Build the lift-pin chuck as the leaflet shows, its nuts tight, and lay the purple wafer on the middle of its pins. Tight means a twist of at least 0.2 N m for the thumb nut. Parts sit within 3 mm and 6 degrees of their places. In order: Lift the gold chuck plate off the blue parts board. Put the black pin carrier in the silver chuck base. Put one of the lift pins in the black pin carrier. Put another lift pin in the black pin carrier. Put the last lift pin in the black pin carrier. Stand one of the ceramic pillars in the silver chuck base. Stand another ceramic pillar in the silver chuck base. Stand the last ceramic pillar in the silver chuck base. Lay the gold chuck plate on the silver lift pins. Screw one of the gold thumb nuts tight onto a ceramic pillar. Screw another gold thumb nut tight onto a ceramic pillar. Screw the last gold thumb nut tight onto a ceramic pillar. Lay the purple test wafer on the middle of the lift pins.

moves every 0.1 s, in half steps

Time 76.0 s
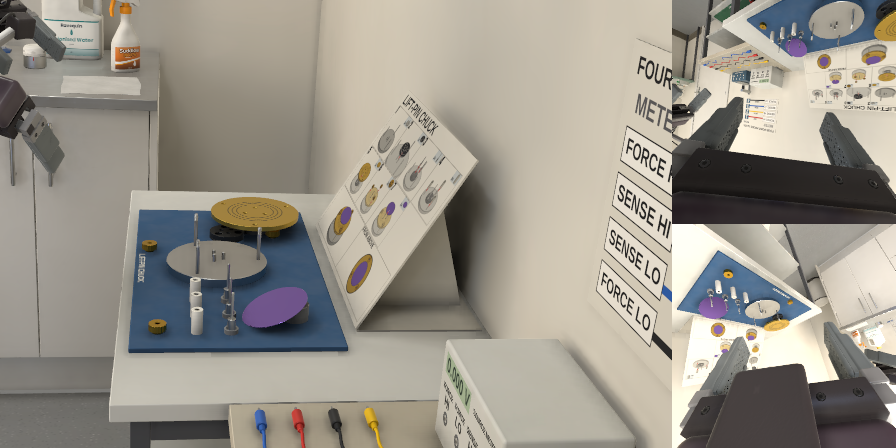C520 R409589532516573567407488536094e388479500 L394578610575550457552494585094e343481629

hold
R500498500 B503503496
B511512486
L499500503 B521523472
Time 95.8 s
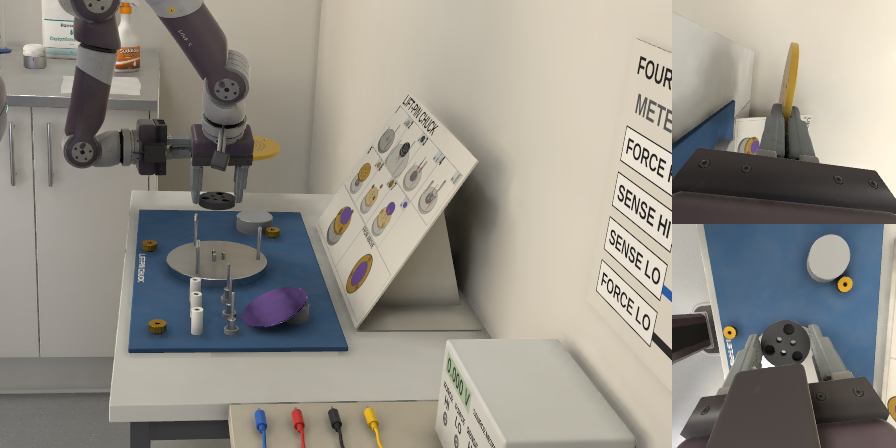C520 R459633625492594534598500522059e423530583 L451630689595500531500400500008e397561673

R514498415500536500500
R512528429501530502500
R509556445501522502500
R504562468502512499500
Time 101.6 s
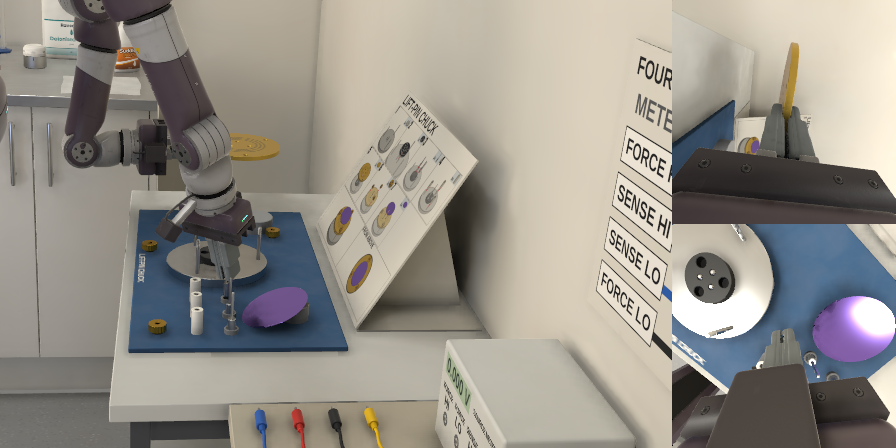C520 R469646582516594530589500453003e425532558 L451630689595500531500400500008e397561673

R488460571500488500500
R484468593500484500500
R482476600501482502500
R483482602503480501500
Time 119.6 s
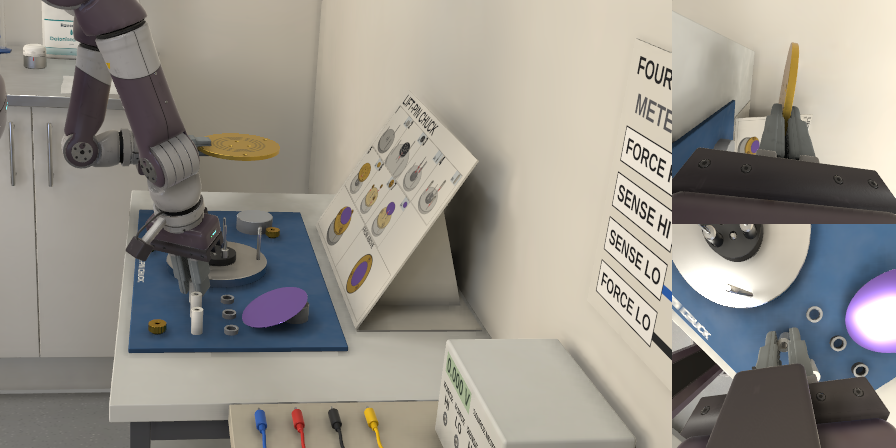C520 R457653579512594531593500463015e418537556 L451630689595500531500400500008e397561673

R499468498
R498446501
R497426507
R496416522500496500500
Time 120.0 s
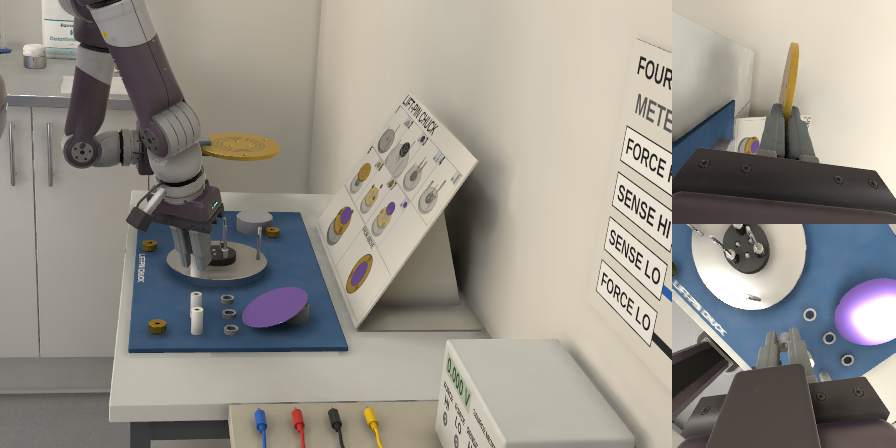C520 R457640580513594531593499462015e416528556 L451630689595500531500400500008e397561673

R492416545501492502500
R489434568501488502500
R486460590501486502500
R484482603501484502500
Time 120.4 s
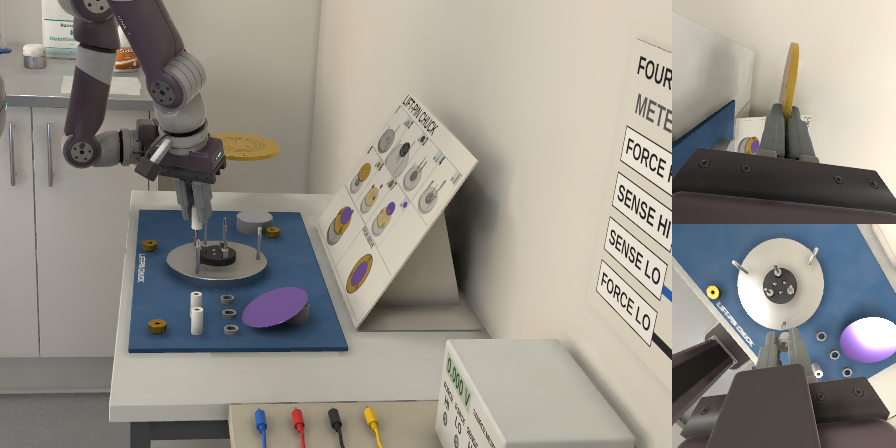C520 R455629596510594531596500470015e412518563 L451630689595500531500400500008e397561673

R485492608501484502500
R483498606502484499500
R482504605502484499500
R485512588503486501500
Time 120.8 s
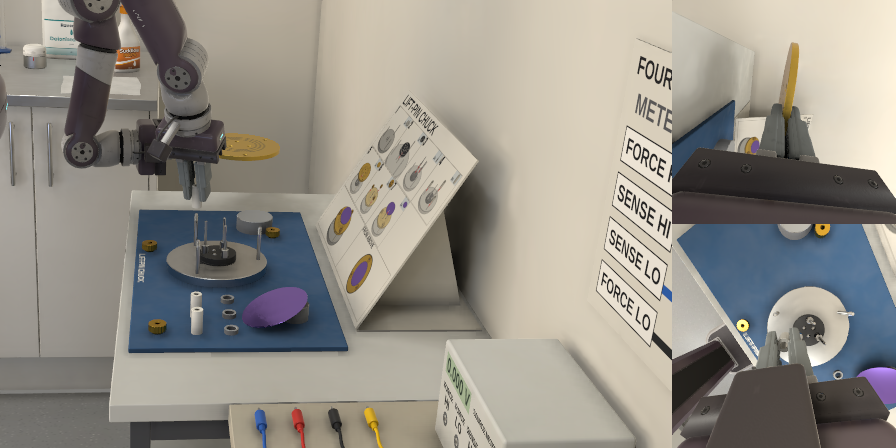C520 R452629618506595532598500482015e412520575 L451630689595500531500400500008e397561673

R489526558503490501500
R493526532
hold
R497502499502498499500
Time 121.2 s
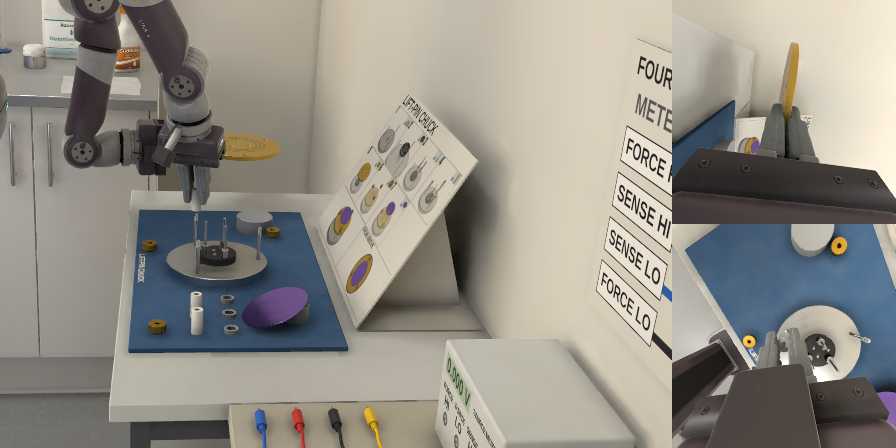C520 R451633624505594533599500485015e413524581 L451630689595500531500400500008e397561673

hold
hold
hold
R501500497501500502500
R499502496
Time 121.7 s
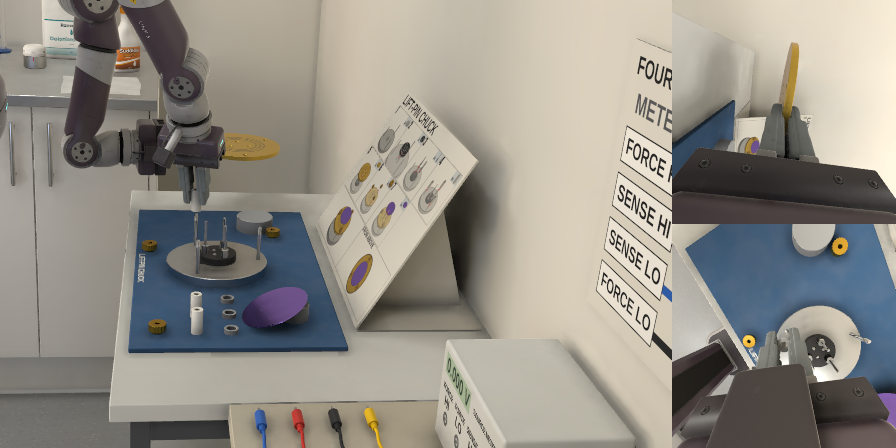C520 R451634624504594533599501485015e414525580 L451630689595500531500400500008e397561673

R499506496
R498510497
R498518497
R498526497
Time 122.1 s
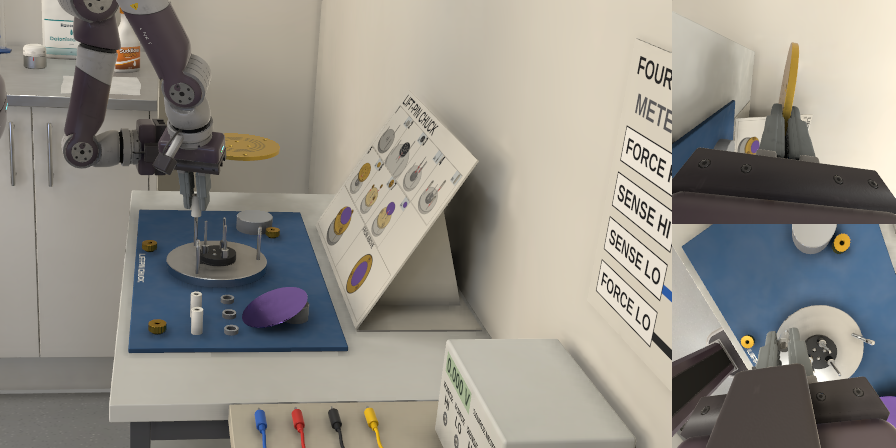C520 R451637624504594533599501485015e415527581 L451630689595500531500400500008e397561673

R498538497
R496544498
R499538498
R498530497
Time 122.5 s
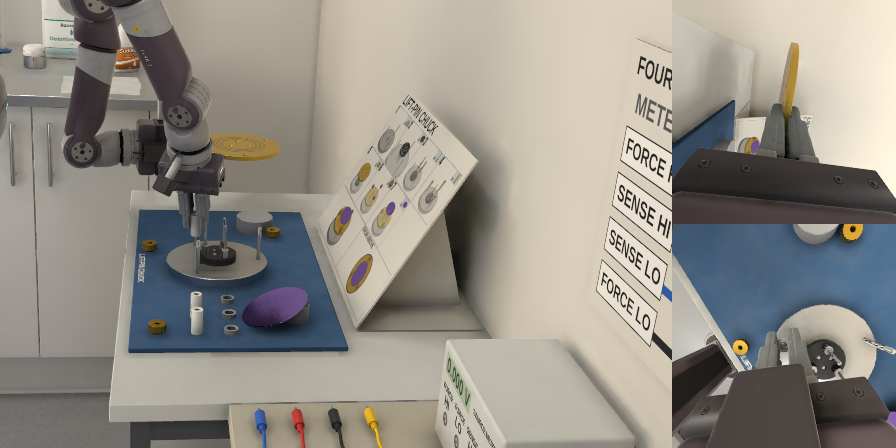C520 R452645624504594533599501485015e417534582 L451630689595500531500400500008e397561673

R498520497
R496514498
R498506497
hold
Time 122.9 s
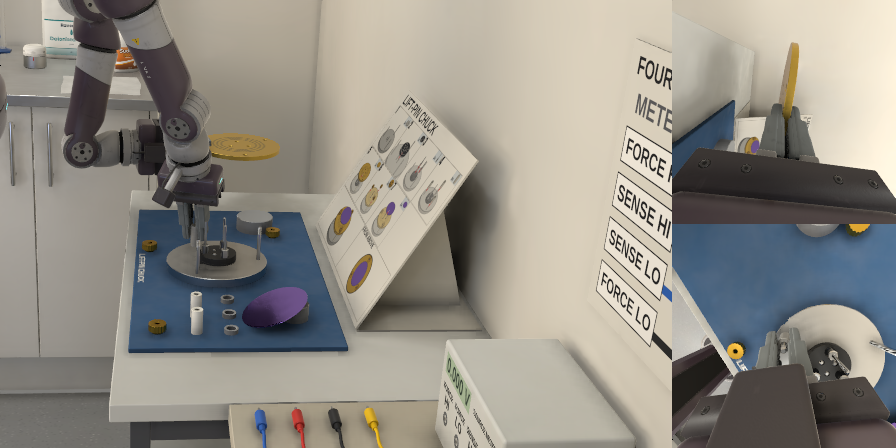C520 R451649624504594533599501485015e417537582 L451630689595500531500400500008e397561673

hold
R498500497500500500513
hold
hold
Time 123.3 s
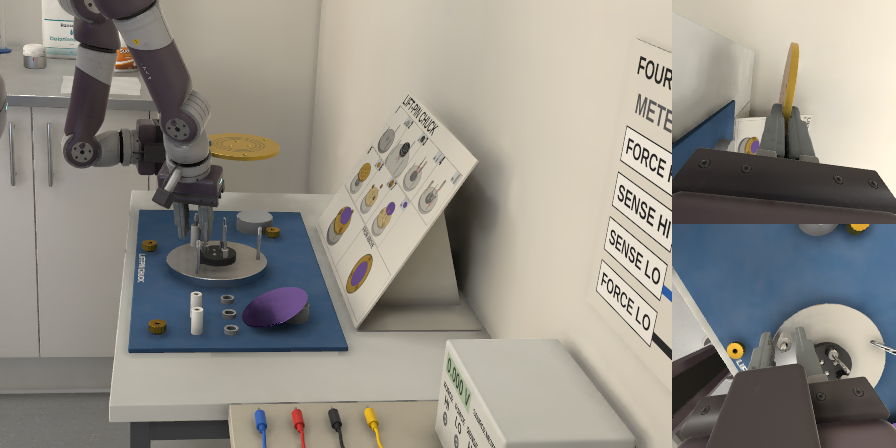C520 R451649624504594533599501485028e417537582 L451630689595500531500400500008e397561673

hold
R497492499
R497474499
R499450496
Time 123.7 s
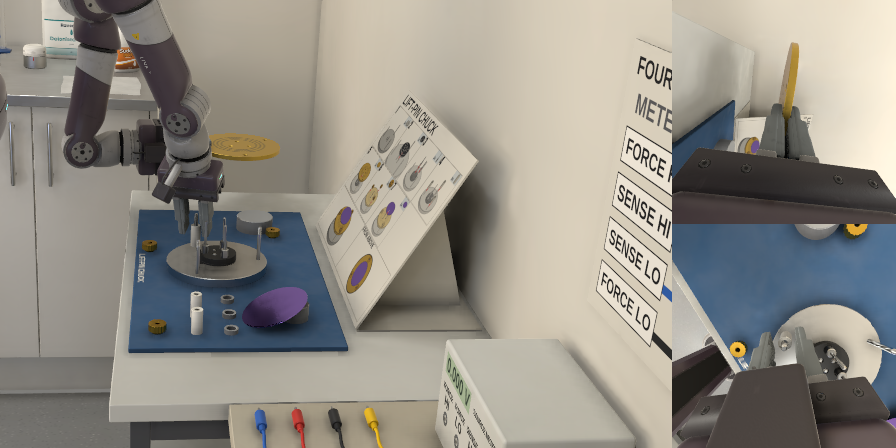C520 R451646624504594533599501485028e417536582 L451630689595500531500400500008e397561673

R502428482500504500500
R504420463500508500504
R508438434500512500500
R510466408500514500500
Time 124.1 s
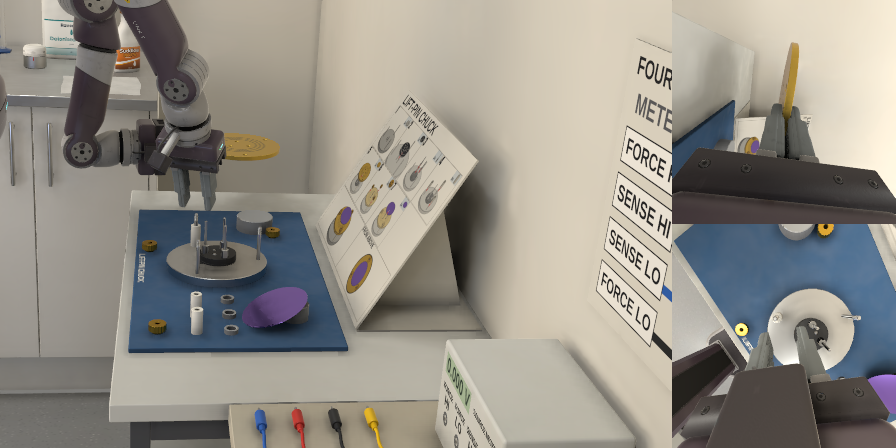C520 R453632614507594534598500479032e413523576 L451630689595500531500400500008e397561673

R512490394500518500500
R513502392498520501500
R513506392498520501500
R512506390497520499500
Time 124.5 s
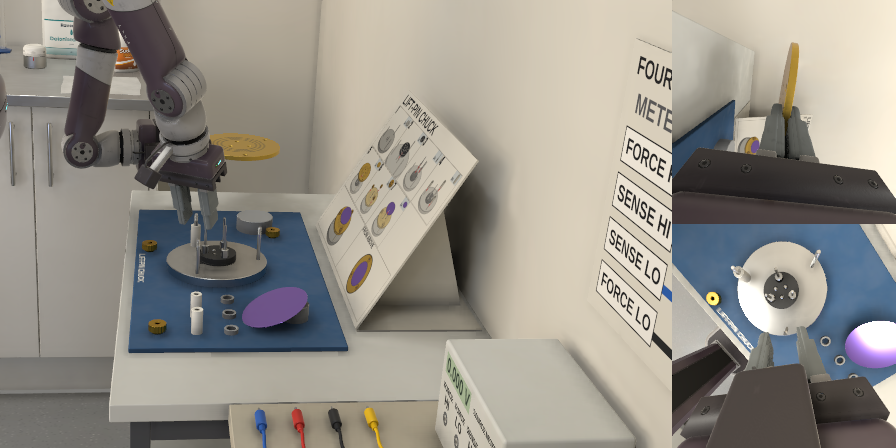C520 R456632592511594533594501465032e412521563 L451630689595500531500400500008e397561673

R512508390499518498500
R511512393499518498500
R510526401500518500500
R509542414500516500500
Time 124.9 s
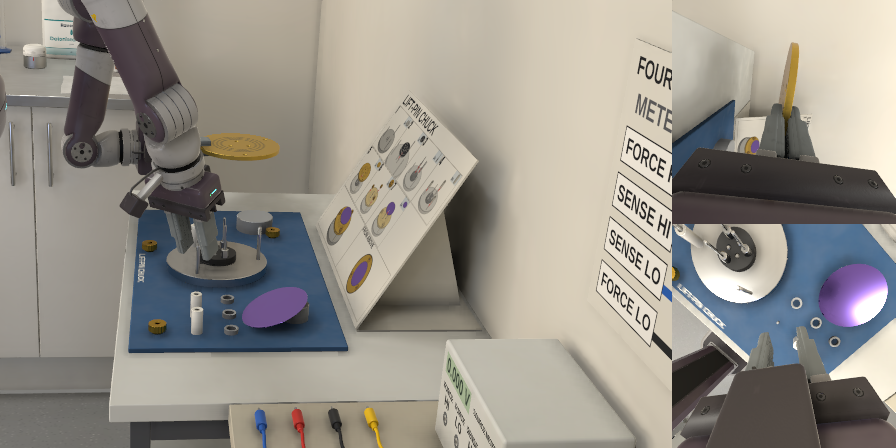C520 R459636571516593532589501454032e412523552 L451630689595500531500400500008e397561673

R505550443497510499500
R501548473497506499500
R497530492
R496512498
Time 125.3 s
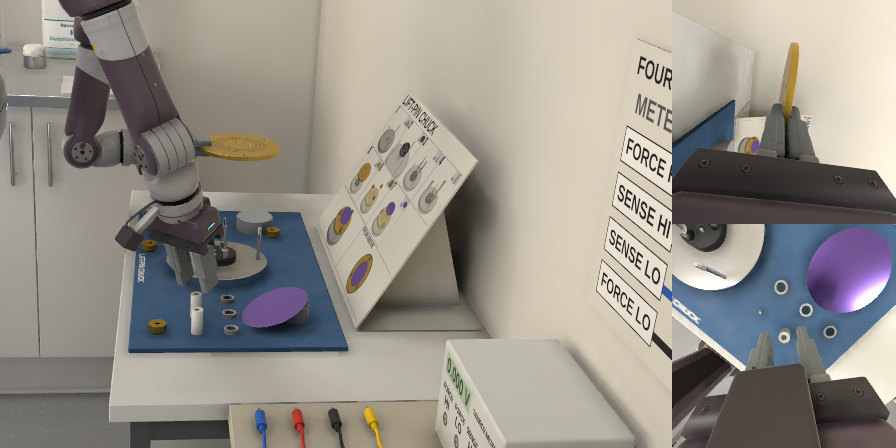C520 R460644566517594531587501450032e415531548 L451630689595500531500400500008e397561673

hold
hold
R497516499
R497534502
